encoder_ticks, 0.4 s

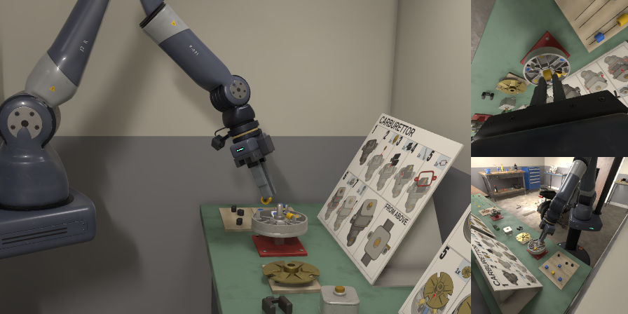R joints 27 37 98 -28 27 55, 474 -269 938, 21 -35 -91, 86 51 0, 14. Torso joints 535. Camera -357 -1246 1276, 59 78 -20, 80 -60 2
2360,2467,3161,1726,2355,2674,14,535

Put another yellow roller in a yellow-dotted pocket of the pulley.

2367,2471,3158,1716,2362,2690,8,535
